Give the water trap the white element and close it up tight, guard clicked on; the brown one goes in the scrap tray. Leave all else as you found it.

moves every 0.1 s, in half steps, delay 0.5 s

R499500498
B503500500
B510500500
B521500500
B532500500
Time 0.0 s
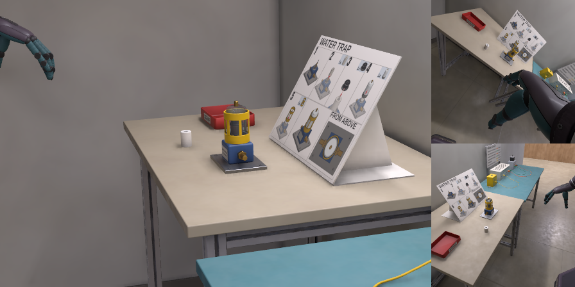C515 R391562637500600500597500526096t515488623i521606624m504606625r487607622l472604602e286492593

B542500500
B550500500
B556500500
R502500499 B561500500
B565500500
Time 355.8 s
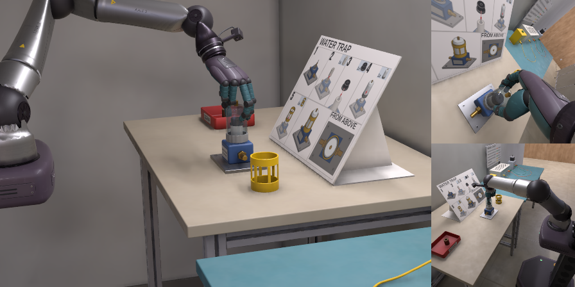C515 R508591657500600500561500421041t516517624i524573625m506574626r490543556l478542551e401524689

R496500500501550502500
R496498501500548500500
R496498501500546500500
R498498501502542499500
R498498501503538501500
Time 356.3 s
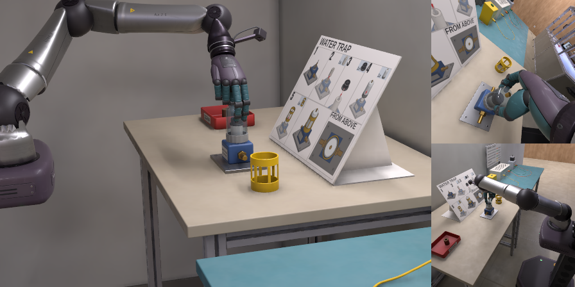C515 R508592657500600499519499402041t515518624i524573625m506574626r490543556l478542551e411536694

R498498501503536501500
R498500501503532501500
hold
hold
R498498501500502500500
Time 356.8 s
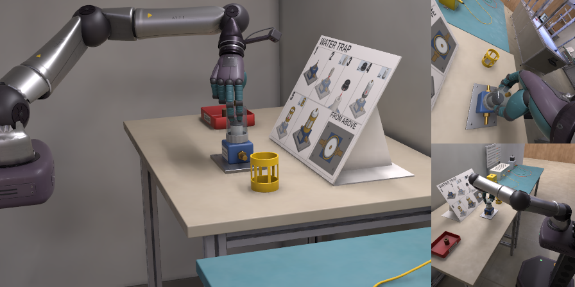C515 R508592657501600499482499402041t515518624i525573625m507574626r490543556l478542551e421542693

Re503510503
hold
hold
Rt505537488
Rt503527493i497485496m499485495
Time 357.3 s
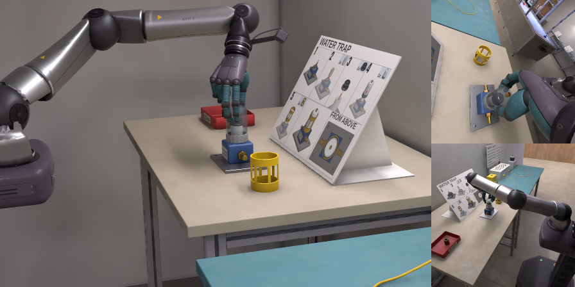C515 R508592657500600499465500406041t515518624i525573625m507574626r490543556l478542551e427544690

Rt501508499i499496499m500495499
Rt499499500i500501500m500501500
Rt499497500i500503500m500503500
R498500501t499495500i500504500m500505500
Rt499489499i499512499m500512499r500499502l500499501
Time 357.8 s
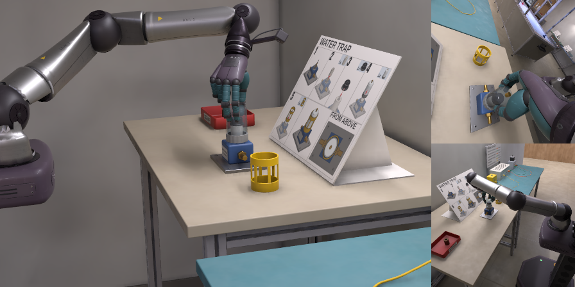C515 R508592657500600499464499407041t516518624i525573625m507574626r490543556l478542551e427545691

Rt499492500i499512500r500498506l501498505
Rt500496500i499508500m499505499r500498505l500498504
Ri499501500l501498504
Ri500497500r500498503l501498503
Rt500501500r500498503l501499503
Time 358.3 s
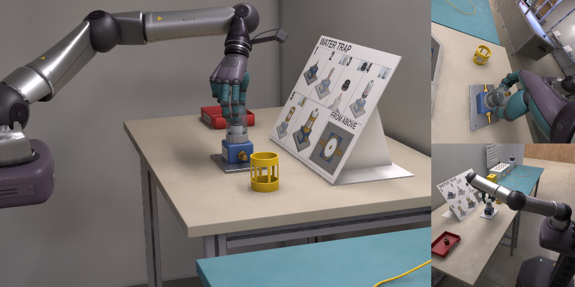C515 R508592657500600499465499406050t515513624i525578626m507579626r490543556l478542551e427545691

Rr500499503
hold
Rr500501501l500501501
Rr500501501
Rr500501501l500501501
hold
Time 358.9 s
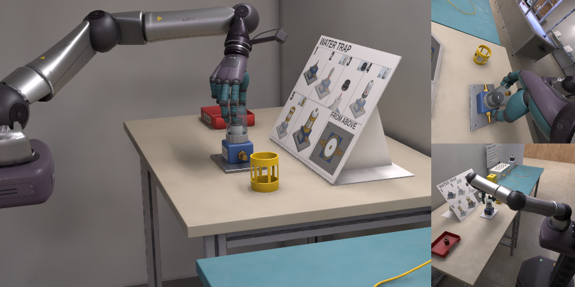C515 R508592657500600499465499406063t515508624i524586625m506586625r490539563l479538557e427545691

Rr500500501
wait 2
R499498496502480499500
R499498498502460499500
R497498499500442500500
R497498499500434500500
R499500496500426500500
R499498496500420500500
R499498496499412498500e425444494
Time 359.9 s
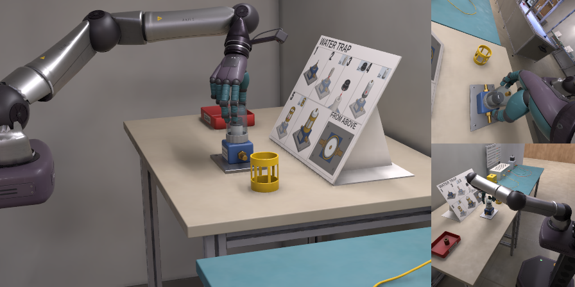C515 R508592657500600500468500405063t515508624i524585625m506586625r490540566l479539559e426544691

R497498497499406498500
R497498497499400498500
R497498497499396498500
R499498496499392498500
R499500496500390500500
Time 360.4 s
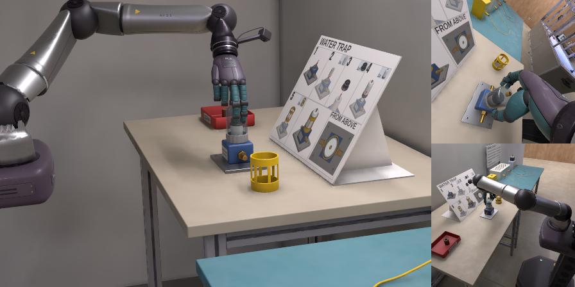C515 R508592657499600500519501402063t515508624i524585625m506586625r490540566l479539559e412536694

R499500496502396499500
R497498499502404499500
R497494499503410497500
R497492499501414497500
R499492496501418497500e534478393
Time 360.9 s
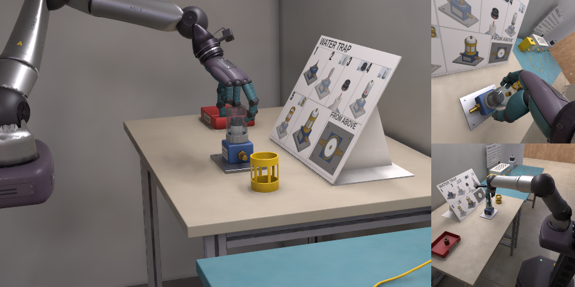C515 R508592657499600500583501444063t515508624i524585625m506586625r490540566l479539559e399516682

R499492498502416499500e538492419
R501494497504410499500e550504439
R502494499504400499500
R501496497504392499500
R499496498504388500500
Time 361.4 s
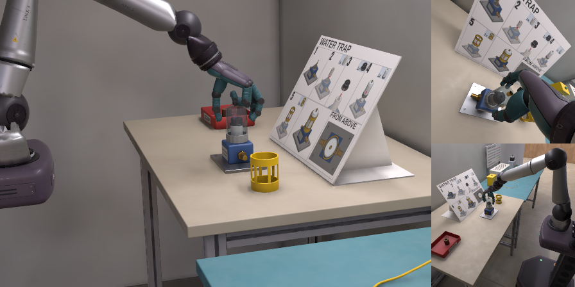C515 R508593657499600499599501515063t515508624i524585625m506586625r490540566l479539559e404498647

R499496498504388500500
R499498496503390501500
R499498496503394501500
R498498494501398502500
R499498496501404504500e576558503
